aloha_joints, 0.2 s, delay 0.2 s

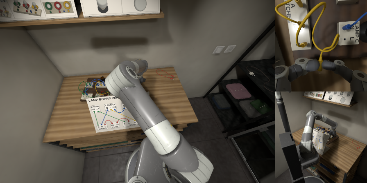R joints -63 61 -47 90 46 66 -36, 570 357 78, -3 15 -99, 99 15 -1, 3, tips 0 -15 157, 30 129 153, 0 11 160, -30 121 160. Torso joints 838. Base. Head 16 55. Camera 9 176 876, 55 16 -82, 27 -96 0
[-1.097, 1.071, -0.825, 1.566, 0.797, 1.151, -0.625, 0.02, 0.000, -0.015, 0.157, 0.030, 0.129, 0.153, 0.000, 0.011, 0.160, -0.030, 0.121, 0.160, 0.838, 0.000, 0.000, 0.000, 0.276, 0.961]

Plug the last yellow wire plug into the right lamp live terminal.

[-0.761, 0.986, -0.577, 1.545, 0.983, 1.342, -1.070, 0.00, 0.000, -0.007, 0.152, 0.030, 0.128, 0.154, 0.000, -0.002, 0.152, -0.030, 0.124, 0.157, 0.837, 0.000, 0.000, 0.000, 0.274, 0.961]
